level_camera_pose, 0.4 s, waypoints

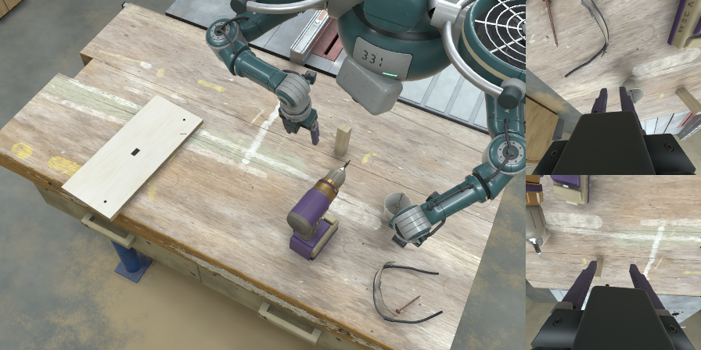R 89 1089 847, 15 96 23, -86 1 51, 62. L 328 1181 615, 16 92 36, -78 -11 62, 22. Camera 1300, -1 83 56, 100 1 0
R522772462515596523414501551062 L582795404516592536422489562022

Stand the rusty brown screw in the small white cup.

R546788478526588540416500554062 L582805373492600498442497581022
